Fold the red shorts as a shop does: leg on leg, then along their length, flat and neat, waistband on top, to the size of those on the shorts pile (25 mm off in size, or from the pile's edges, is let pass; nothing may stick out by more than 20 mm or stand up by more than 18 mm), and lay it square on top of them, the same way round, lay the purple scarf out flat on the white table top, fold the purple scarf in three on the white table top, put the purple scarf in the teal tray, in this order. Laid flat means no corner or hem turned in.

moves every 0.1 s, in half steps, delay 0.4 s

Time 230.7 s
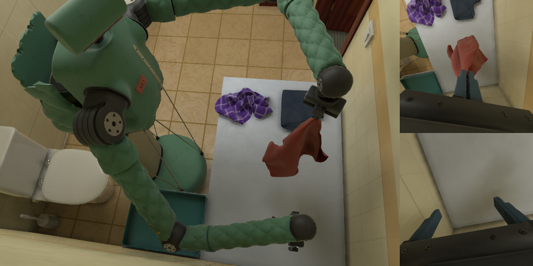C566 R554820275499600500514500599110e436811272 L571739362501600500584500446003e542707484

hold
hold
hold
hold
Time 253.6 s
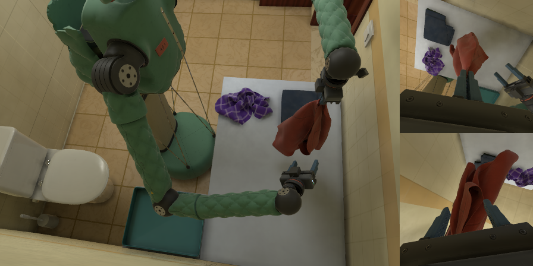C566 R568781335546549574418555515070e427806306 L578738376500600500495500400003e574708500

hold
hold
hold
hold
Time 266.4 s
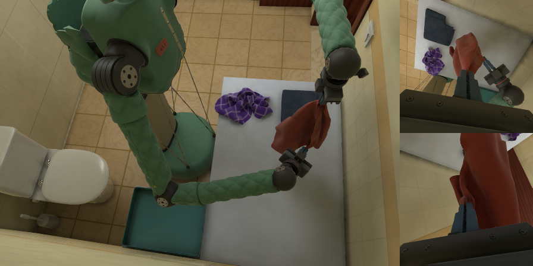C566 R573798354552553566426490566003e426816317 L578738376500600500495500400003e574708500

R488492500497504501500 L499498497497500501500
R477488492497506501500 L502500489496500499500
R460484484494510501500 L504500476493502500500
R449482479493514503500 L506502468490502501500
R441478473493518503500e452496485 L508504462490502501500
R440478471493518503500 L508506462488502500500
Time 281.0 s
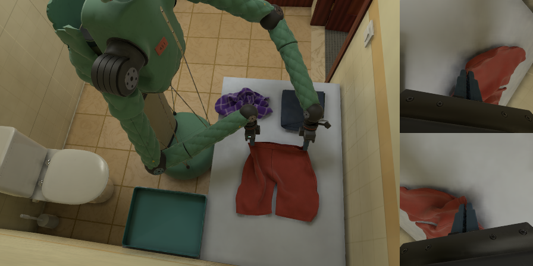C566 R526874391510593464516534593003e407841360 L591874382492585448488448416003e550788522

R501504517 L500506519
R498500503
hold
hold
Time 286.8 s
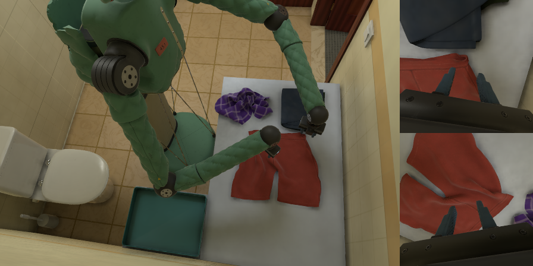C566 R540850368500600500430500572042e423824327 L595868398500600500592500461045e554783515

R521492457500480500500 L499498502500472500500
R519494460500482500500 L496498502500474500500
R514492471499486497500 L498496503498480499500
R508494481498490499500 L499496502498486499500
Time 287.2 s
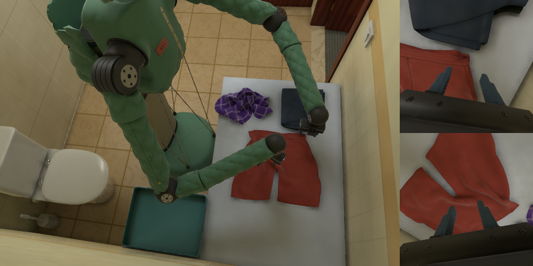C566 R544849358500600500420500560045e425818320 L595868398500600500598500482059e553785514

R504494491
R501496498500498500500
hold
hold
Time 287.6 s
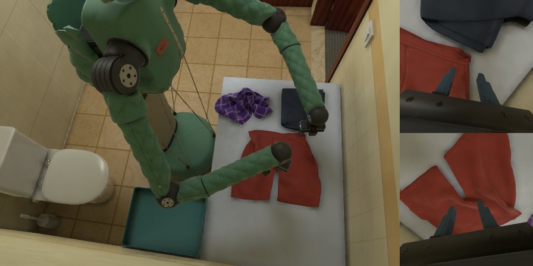C566 R548848349500600500413500549045e427814315 L595868398500600499600500501045e552786515

hold
hold
R499496504 L499496502
R498496506
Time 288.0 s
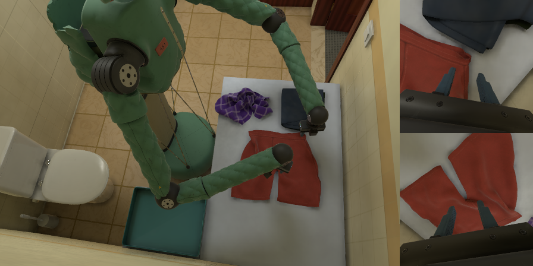C566 R549848348500600500412500547045e428813314 L595868398500600499600500504045e552787515

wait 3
R493498507500506500506
R484500513500514500500
R476504522500522500500
R469506530500528500504
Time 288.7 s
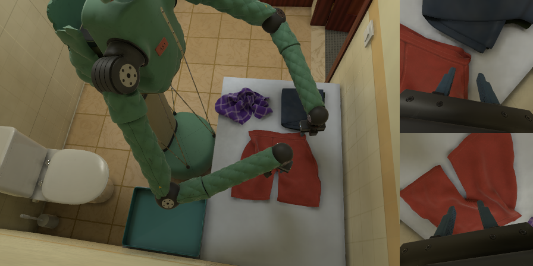C566 R549848348500600500412500547045e428813314 L595868398500600499600500504045e552786515

R465510535500534500500 L498500503
R465512535500536500504 L498500503500502500500
R465516532500536500500 L499500502
R466514530500534500503 L500500500
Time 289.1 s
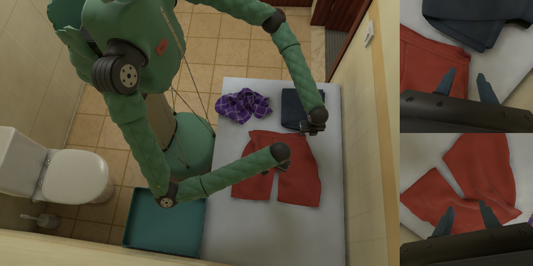C566 R546848350500600500416500555051e426815316 L595868398500600499600500504045e552786515

R468516531499536502500 L499502502
R469516532500536500504 L499504502500502500500
R471520529498536499500 L499504502
R473520527500534500504 L499502502
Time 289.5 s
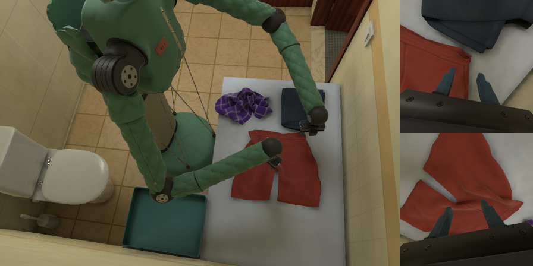C566 R539851357501600500433500574059e419821322 L595869398500600499600500503045e552787514

R474518526500534500500 L499504502
R475518524499536502504 L499506502
R476520525499536502500e486528551 L497506501500502500500
R479520522500534500504 L499504502
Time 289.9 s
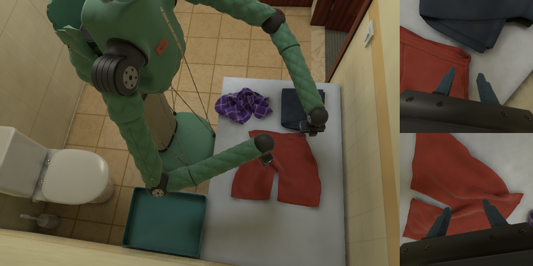C566 R532856363501600500456500590066e412827330 L595870397500600499600500502045e551787514

R477522521500534500500 L499504502
R478522519498536499503 L498506503
R481524518498536499500 L498508503
R484524518500536500504 L499508502500502500500
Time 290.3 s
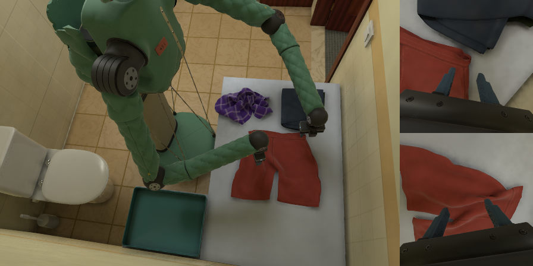C566 R527860368500600500481500598074e407833339 L595872397500600500600500501045e551788513

R485524516500534500500 L499508502
R484526513500532500500 L499508502
R485526512500522500500 L498510503
R485528512500514500500 L499512502
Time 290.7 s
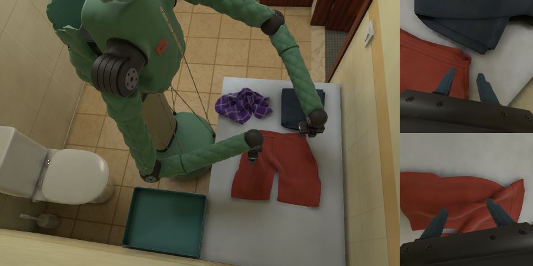C566 R523866372500600500507500600081e401837349 L595874398500600500600500501045e551788513

R489530510500510500500 L499516502
R492532509500510500500 L497516501
R492532509498508499500 L499518502
R492530509498508499500 L500516500
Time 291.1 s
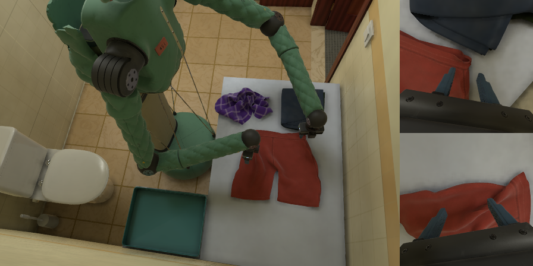C566 R520872375500600500529500596085e396840358 L595876398500600500600500500045e550789512

R494522506500506500500 L497510501
R498512503500504500500 L497506501
R499504502
hold
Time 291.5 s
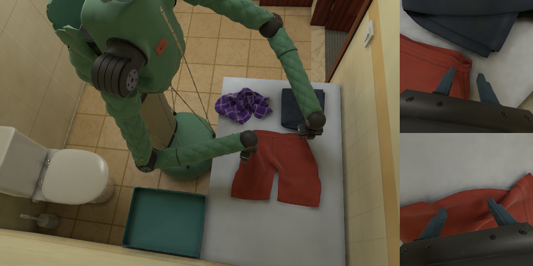C566 R518879376500600500536500593085e393842362 L595880398500600500600500500045e549791510

L499498502
hold
hold
R498500503 L497498501
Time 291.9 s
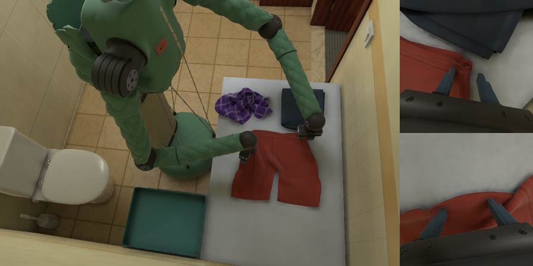C566 R518883377500600500539500592085e392842364 L595883397500600500600500500045e548792510

R499502502 L497500501
R499502502 L499502502
R497502501 L499502502
R497502501 L499502502
R499502502 L496502502
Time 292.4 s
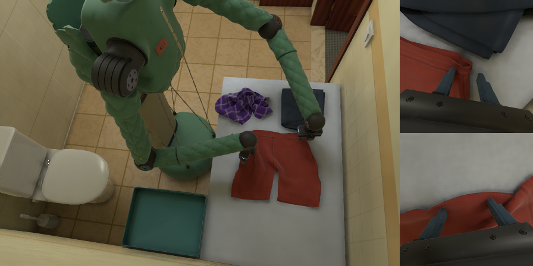C566 R518883377500600500539500592085e392842364 L595883397500600500600500500045e548792510

R499502502 L496502502
R499502502 L499502502
hold
L499500502
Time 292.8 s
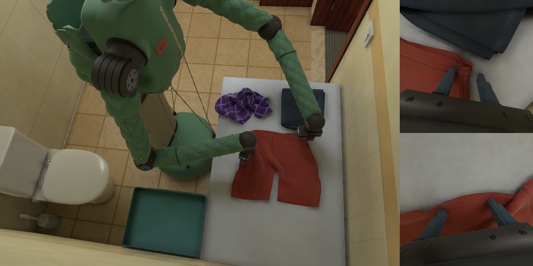C566 R518884377500600500539500592085e392842364 L595884397500600500600500500045e548792509

hold
hold
L499500502501500498489
hold
hold
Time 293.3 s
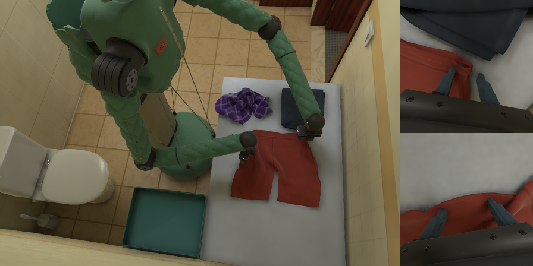C566 R518884377500600500539500592085e392842364 L595885397500600500600500500045e547792509

hold
L499500502500500500487
hold
hold
hold
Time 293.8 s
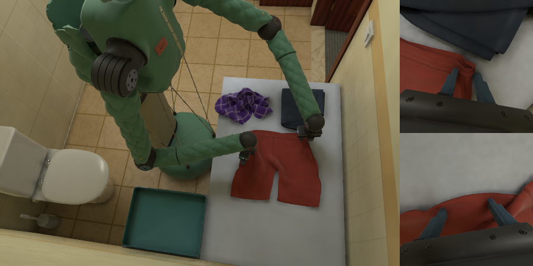C566 R518884377500600500539500592085e392842364 L595885397500600500600500500035e548792509

L501502503498500499490
hold
L498502503501500498497
hold
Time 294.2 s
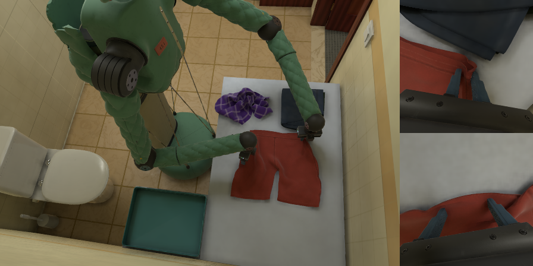C566 R518884377500600500539500592085e392842364 L595885397499600500600501500022e548792508

L498504503500500500494
L498504503500500500494
L499502504
hold
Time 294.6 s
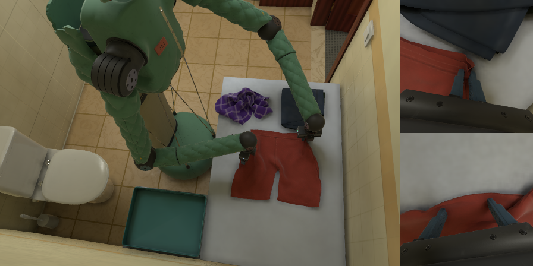C566 R518884377500600500539500592085e392842364 L595885397500600500600500500012e547792508

hold
L498504503500500500490
hold
L498502503
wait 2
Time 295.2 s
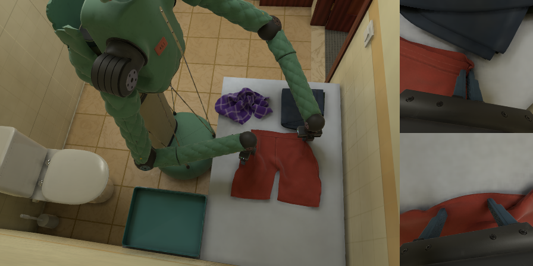C566 R518884377500600500539500592085e392842364 L595885397500600500600500500005e547792508

R494500501
R492500502
R488500504
R486500503
R486500503
R486498503
R486500503
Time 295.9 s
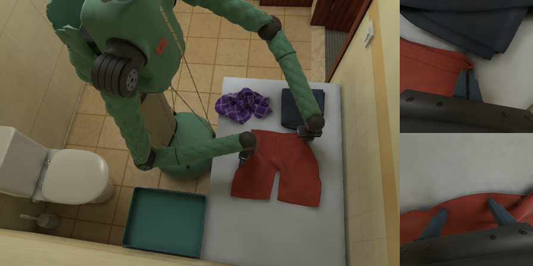C566 R517884377500600500539500592085e392842364 L595885397500600500600500500004e547792508

R487500501
R487498501
R486500503
R489500502
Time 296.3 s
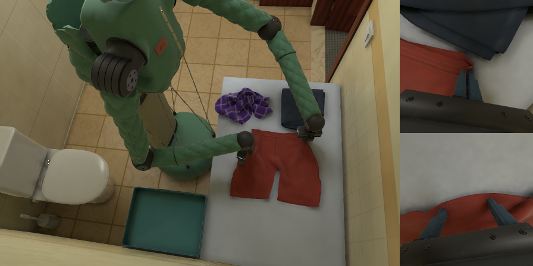C566 R515884378500600500539500592085e389842364 L595885397500600500600500500004e547792508

hold
hold
R497500501
hold
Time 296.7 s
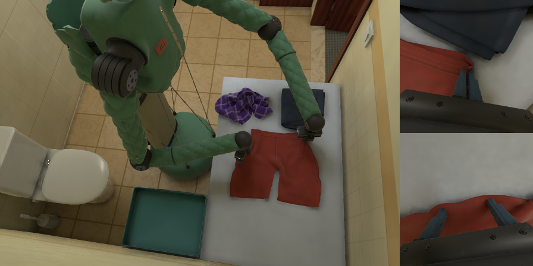C566 R512885378500600500539500592085e387842364 L595885397500600500600500500004e547792508

R499494502
R499486502
R499474502
R503462499
R504456501500498500503
R504460501500494500503
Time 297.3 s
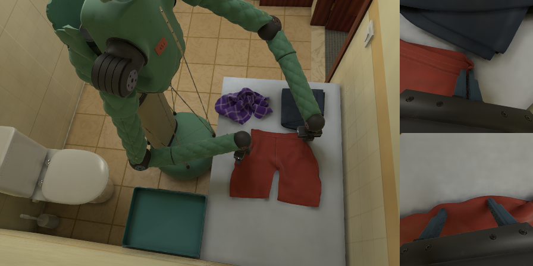C566 R512884378500600500539500592085e386842364 L595885397500600500600500500004e547792508

R507462497500486500493
R513468492500476500500 L498504503
R523470484500468500497
R531474477499464502500
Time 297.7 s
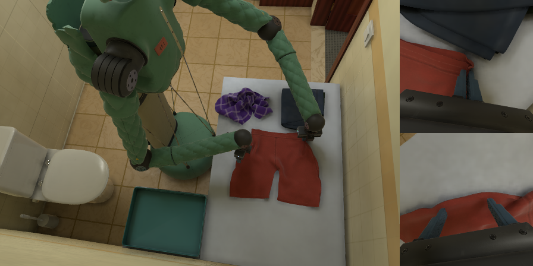C566 R512878378500600500539500592088e388841363 L595885397500600500600500500004e547792508

R539474473499464502496
R547474464500466500500
R552474460500466500497
R556478455500466500500
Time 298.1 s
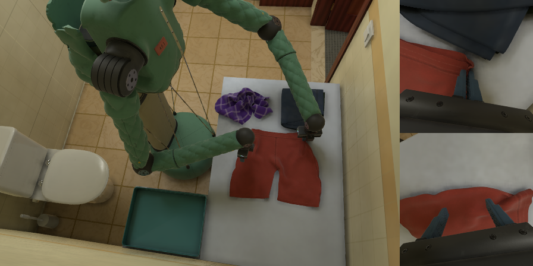C566 R515871376500600500523500597078e392840356 L595885397500600500600500500004e547792508

R561478451500464500497
R563480448502464501500
R562482449500466500497
R563486451501466498500
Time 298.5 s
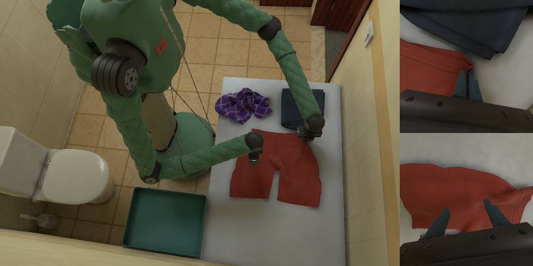C566 R525866368500600499497501600071e403835345 L595885397500600500600500500004e547792508

R562488449500466500497
R561488451500466500500
R558490454500466500497
R554492457498468499500
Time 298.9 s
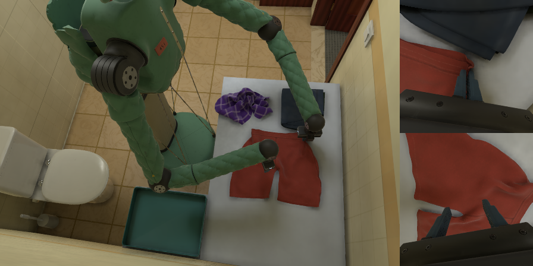C566 R539862357499600500471500596065e416829333 L595885397500600500600500500004e548792508

R554496457499470497500
R556498458501472498500
R560502456500472500497
R562504457500474500500
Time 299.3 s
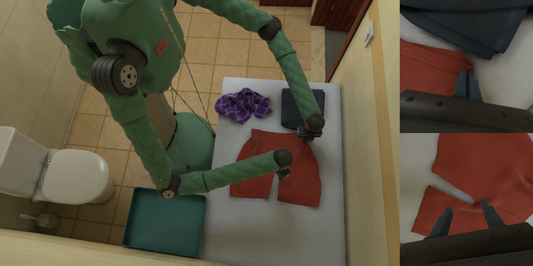C566 R552861346499600500447500585059e428821325 L595885397500600500600500500004e548792509

R563506458500474500500
R564508456499474497500
R564510453499474497496
R561514454498474499500
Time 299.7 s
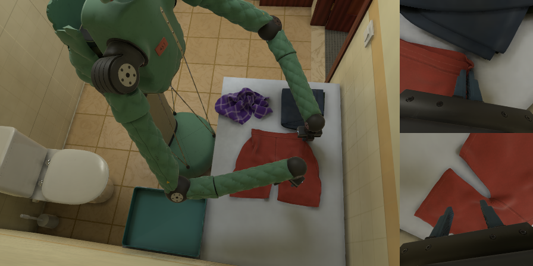C566 R565861336499600500430500571056e439814321 L595885397500600500600500500004e548792509

R559514457498474499500
R554516461498474499500
R549518465500474500496
R543518471501474498500
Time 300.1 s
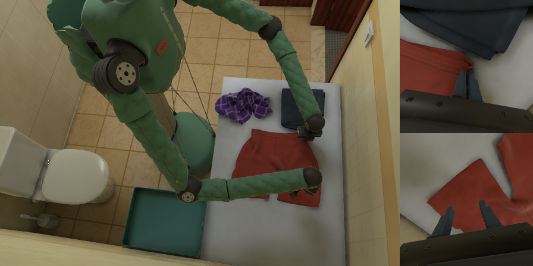C566 R579864326499600500417499556052e452808320 L595885397500600500600500500004e548792509

R534518477499474497500
R525520480498474499500
R518522488498478499500
R509526497498486499500
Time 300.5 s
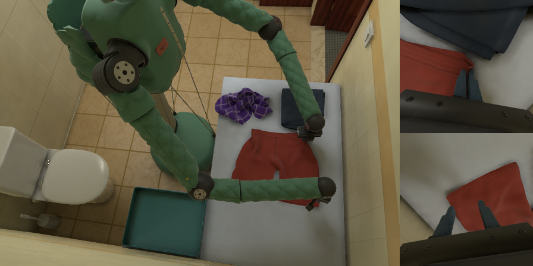C566 R591869317499600500408499539048e465801321 L595885397500600500600500500004e548792509

R506528499498492499503
R503532499
R500530500500500500495
R498522503
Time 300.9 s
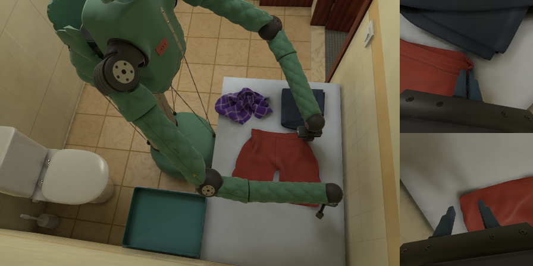C566 R597874312499600500402499521048e472797323 L595885397500600500600500500004e548792509

R498510503
hold
hold
hold
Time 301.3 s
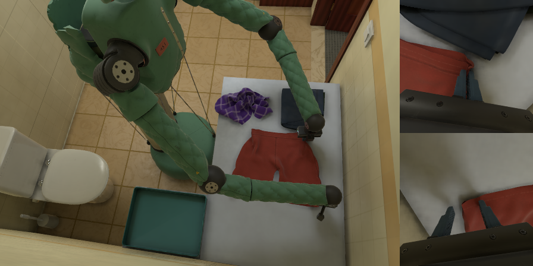C566 R598881311499600500402499517048e475797327 L595885397500600500600500500004e548792509

hold
R499496502
hold
hold
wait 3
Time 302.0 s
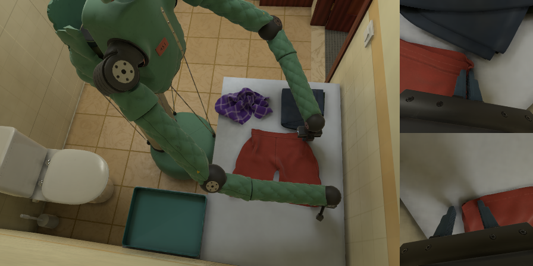C566 R598883311499600500402500518046e475798327 L595885397500600500600500500004e548792509

hold
R497494501
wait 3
R498498503
R498500503
R498502503
R499502502
R499502502
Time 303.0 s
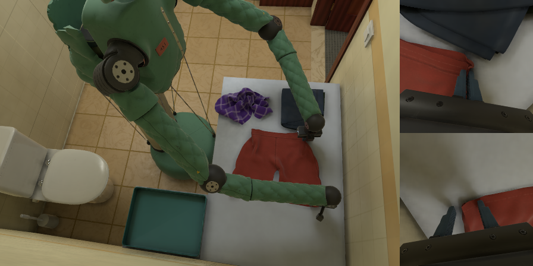C566 R598883311499600500402500518046e475798327 L595885397500600500600500500004e548792509

R499502502
R498502503
R498504503
hold
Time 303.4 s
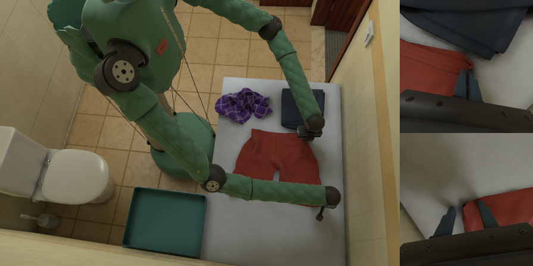C566 R598884311499600500402499518046e475798328 L595885397500600500600500500004e548792509

hold
R498504503498500499488
R498502503
R496502502501500498500
